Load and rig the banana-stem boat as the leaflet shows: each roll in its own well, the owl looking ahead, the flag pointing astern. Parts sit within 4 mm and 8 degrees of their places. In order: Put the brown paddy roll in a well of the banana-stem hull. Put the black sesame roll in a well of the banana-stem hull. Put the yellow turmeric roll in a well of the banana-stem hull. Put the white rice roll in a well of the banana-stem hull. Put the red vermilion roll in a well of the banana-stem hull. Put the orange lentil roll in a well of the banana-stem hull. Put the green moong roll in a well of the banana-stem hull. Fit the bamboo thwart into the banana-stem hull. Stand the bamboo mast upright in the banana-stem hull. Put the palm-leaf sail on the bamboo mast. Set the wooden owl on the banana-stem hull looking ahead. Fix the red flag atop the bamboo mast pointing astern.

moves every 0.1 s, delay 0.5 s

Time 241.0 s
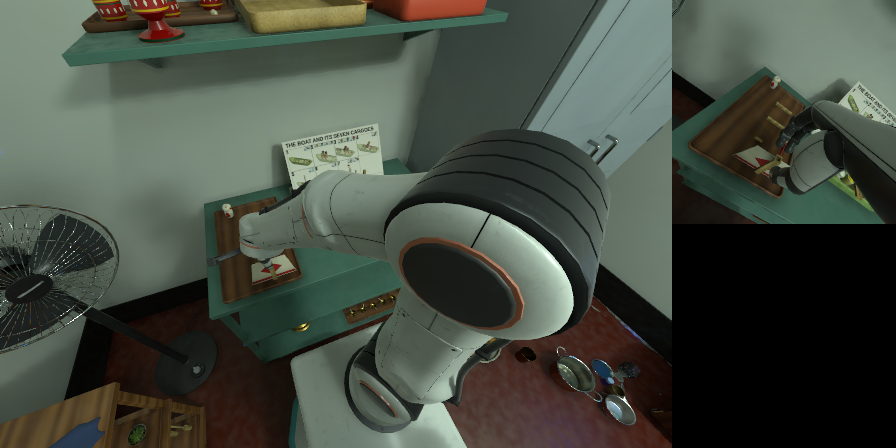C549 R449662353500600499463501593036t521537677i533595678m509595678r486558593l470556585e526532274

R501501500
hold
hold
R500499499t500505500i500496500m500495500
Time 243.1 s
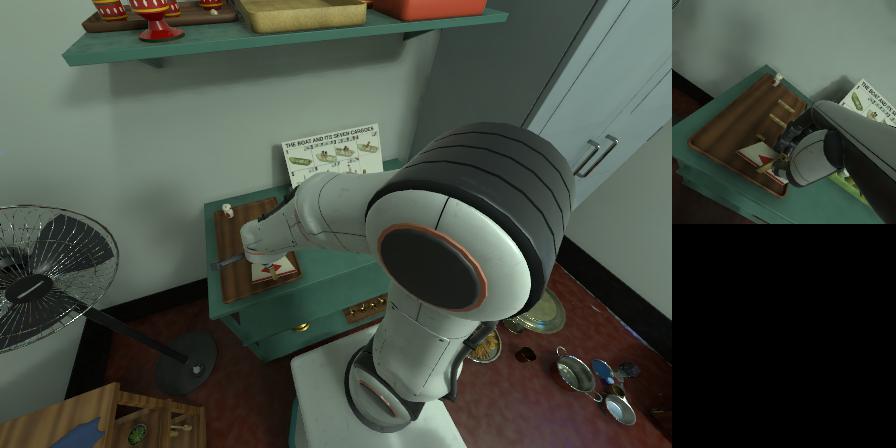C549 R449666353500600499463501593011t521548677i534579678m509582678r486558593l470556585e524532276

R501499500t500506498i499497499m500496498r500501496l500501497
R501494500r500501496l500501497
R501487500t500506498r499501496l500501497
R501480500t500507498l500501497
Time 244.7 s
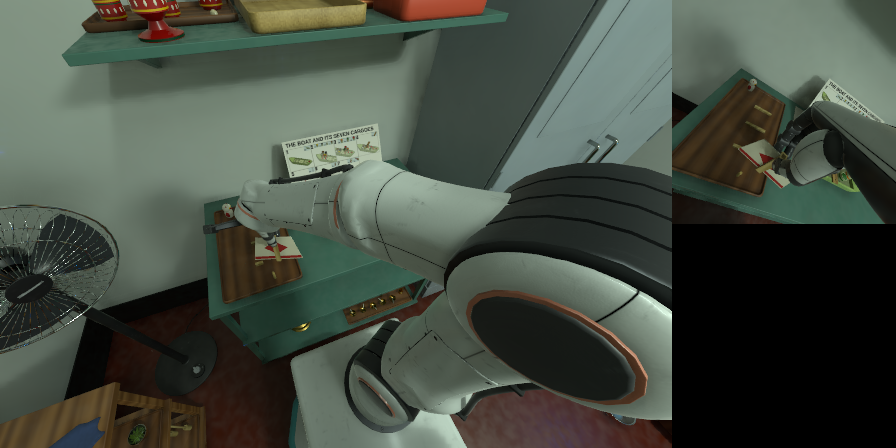C549 R457643360499600499479500598008t522551677i534580678m509581678r486561580l469560573e535532265

R522472519501512499500
R523472519500512499500
R523473519500512499500
R522474519500513499500
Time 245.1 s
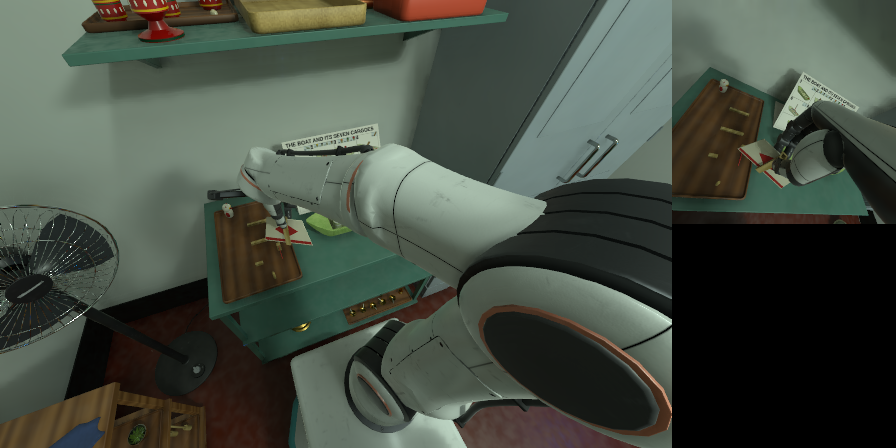C549 R467630369499600499499501600008t522551677i534580678m509581678r486561580l469560573e537533262

R522473519501513498500
R522474519501512498500
R523473520500513499500
R523477521500513499500
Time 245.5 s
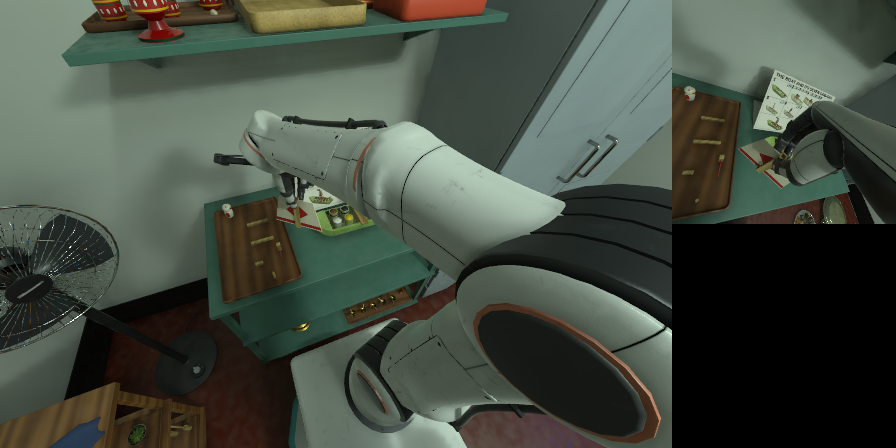C549 R475619376498600499515501599008t522551677i534580678m509581678r486561580l469560573e536532262

R523480523500513499500
R524485524500512499500
R525489525500512499500
R527493526501513499500
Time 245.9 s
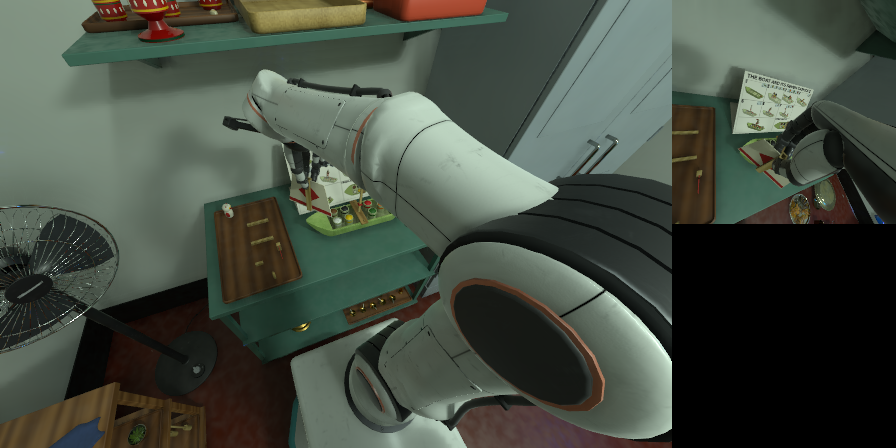C549 R485606385498600500535501594008t522551677i534580678m509581678r486561580l469560573e533532265

R528496526501513499500
R529498526501513499500
R529500526500513499500
R528500526500512499500
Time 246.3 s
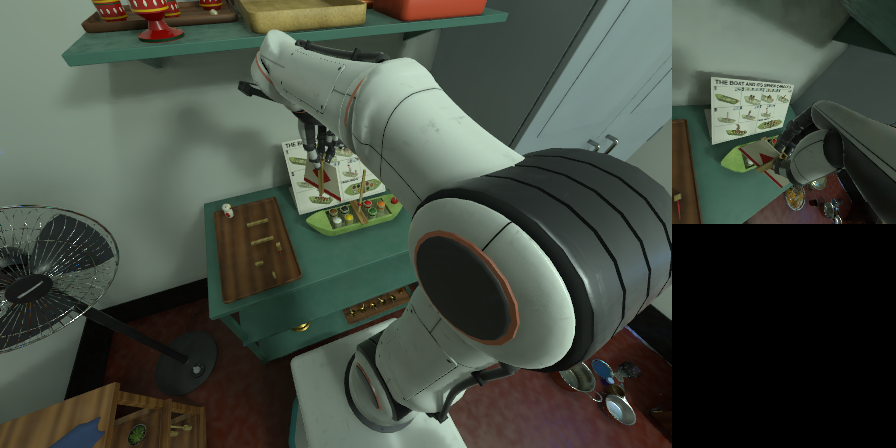C549 R493599393498600499550502587008t522551677i534580678m509581678r486561580l469560573e530532270

R527500525501512499500
R524500521501512499500
R520500518501510499500
R520502517501508499500
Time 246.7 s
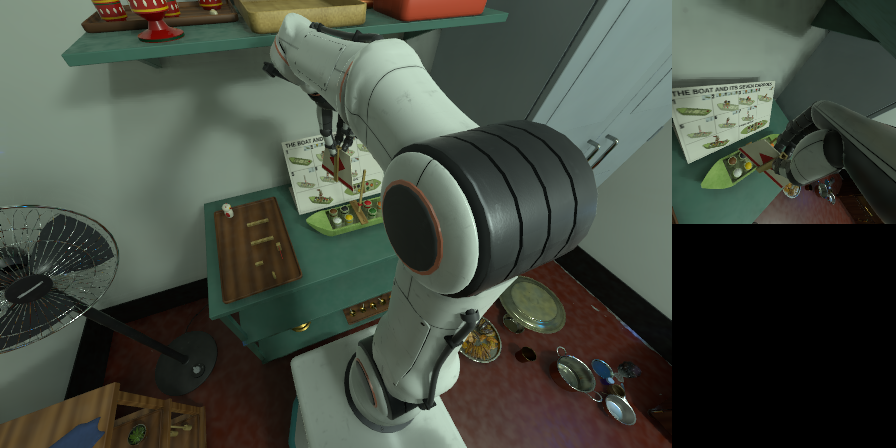C549 R505597404498600500566501576008t522551677i534580678m509581678r486561580l469560573e526532280

R521504517500507499500
R501500500500500500500
R500500500500500500500
hold
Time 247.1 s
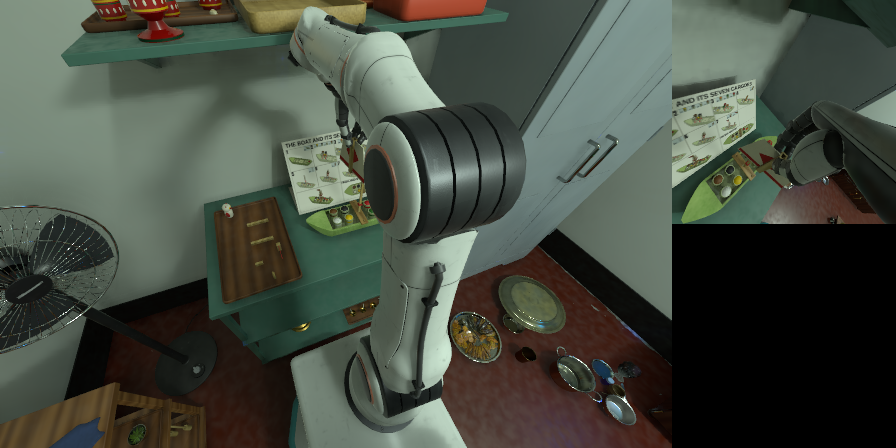C549 R516597415498600499578502562008t522551677i534580678m509581678r486561580l469560573e523534291

hold
hold
R498501493
R496502486
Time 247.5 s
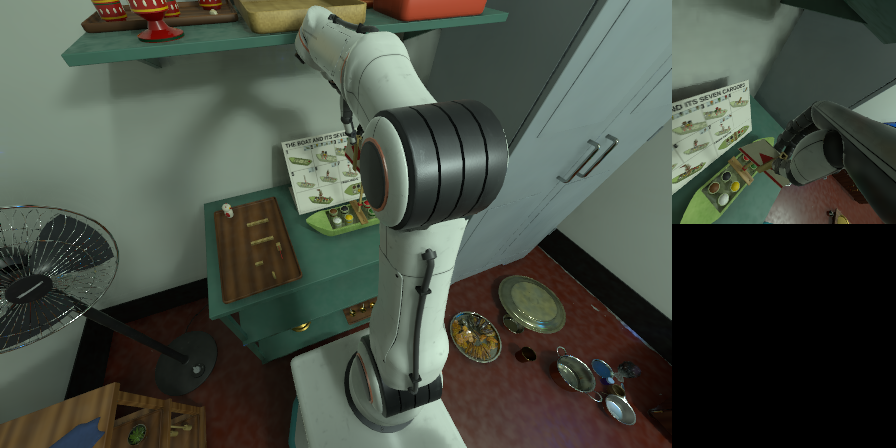C549 R519598418498600500581502559008t522551677i534580678m509581678r486561580l469560573e523535294

R496501478
R496502472
R495505467
R493508465
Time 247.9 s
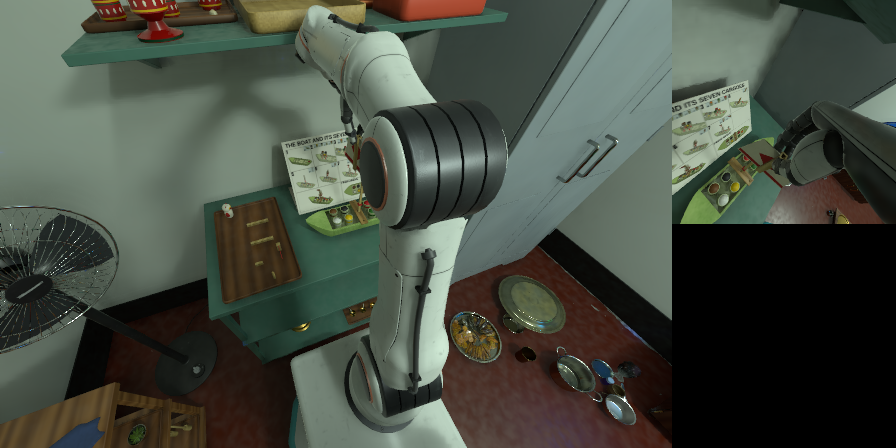C549 R519597418499600500581501559008t522551677i534580678m509581678r486561580l469560573e523535295

R491512468
R489515472499501499500
R487521477
R485525481499500500500
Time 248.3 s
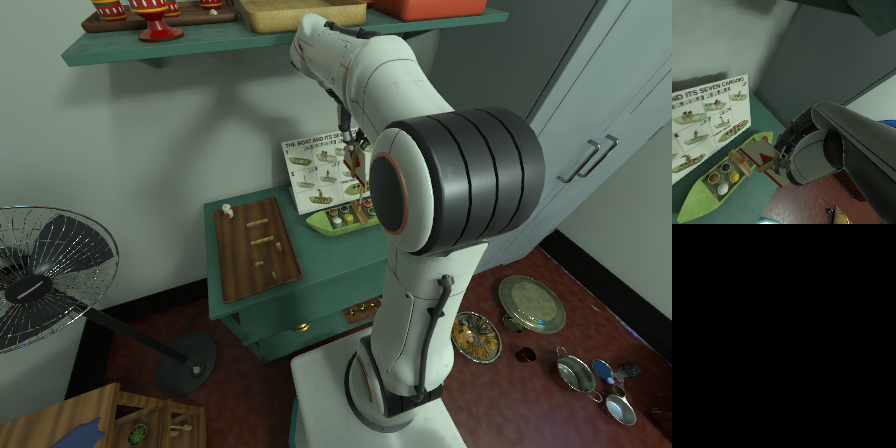C549 R516599406499600501581501559008t522551677i534580678m509581678r486561580l469560573e525533283

R483529484
R482531486
R481533487
R481533487
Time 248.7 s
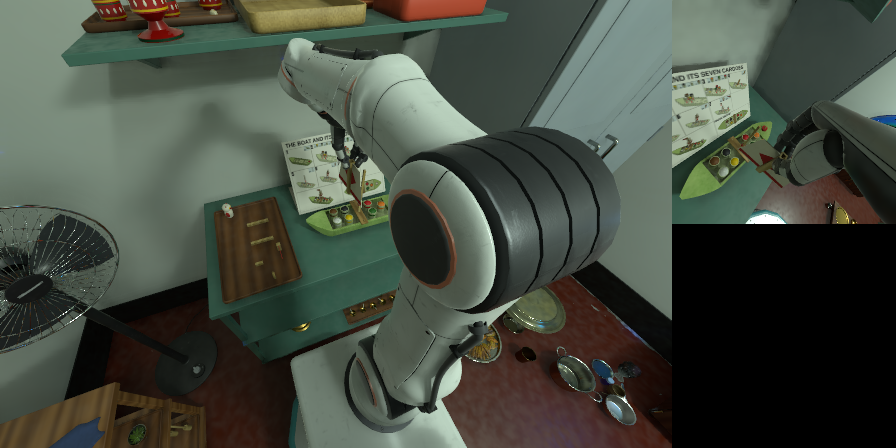C549 R512605395500600501581500558008t522551677i534580678m509581678r486561580l469560573e527532276

R481532487
R481532487
R482530488
R482531488
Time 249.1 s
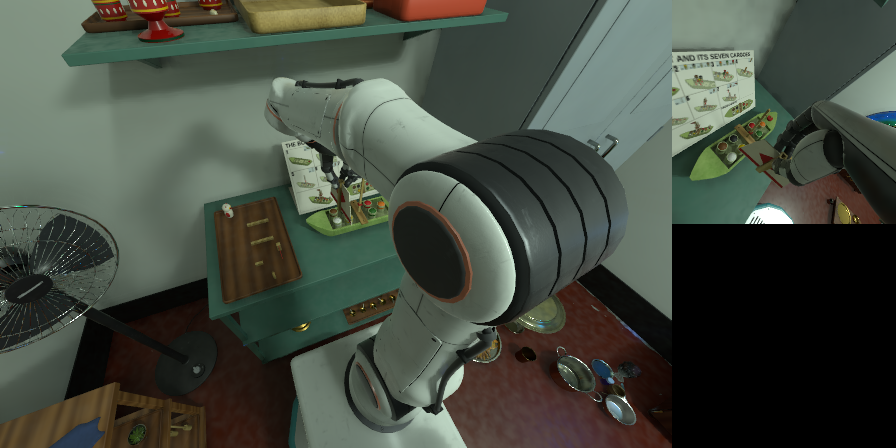C549 R505618388500600501581500558008t522551677i534580678m509581678r486561580l469560573e527532275

R482530488
R483531488
R486531490
R489532492
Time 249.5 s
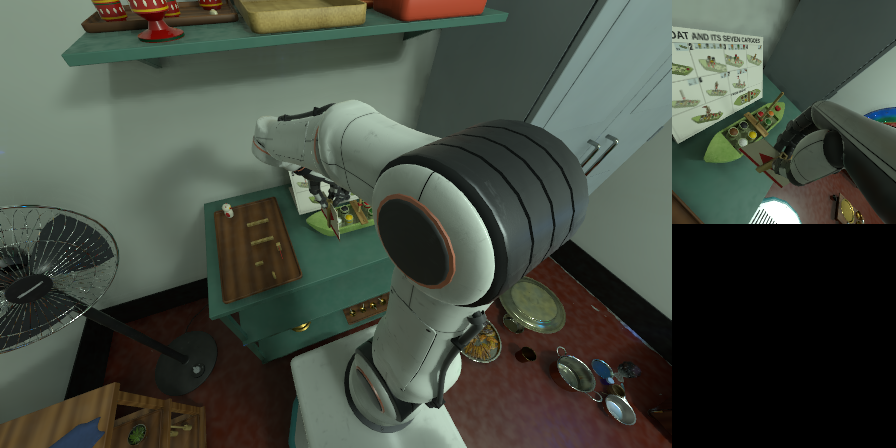C549 R496632383500600500581500558008t522551677i534580678m509581678r486561580l469560573e525532278

R492530495
R496528497
R499524498
R500518499
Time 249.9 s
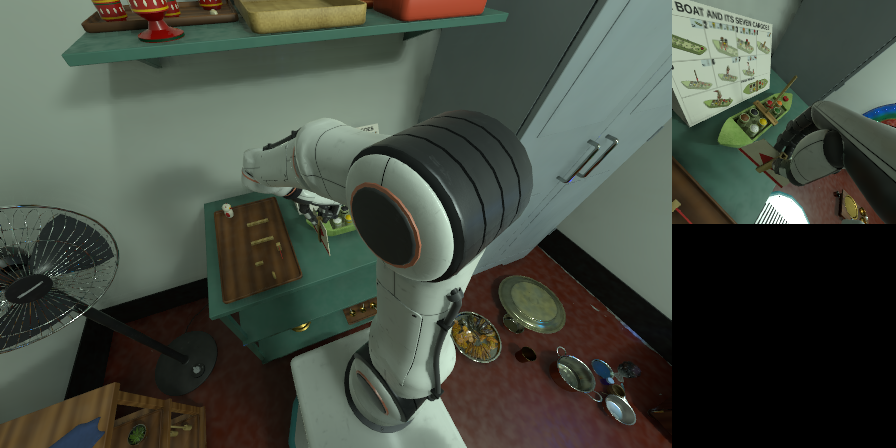C549 R488646378500600500581500558008t522551677i534580678m509581678r486561580l469560573e521533282

R501512500
R501509499
R501509499
R500510499
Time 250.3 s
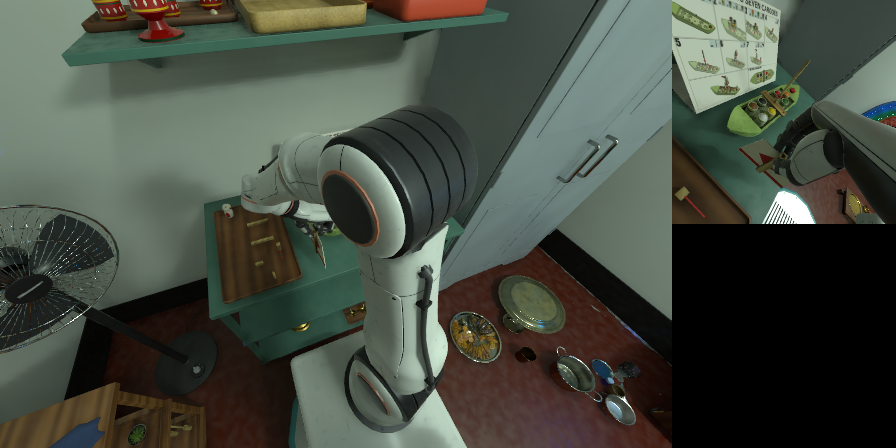C549 R485660376500600500581500558008t522551677i534580678m509581678r486561580l469560573e515535288

R501507499
R501502499
hold
hold
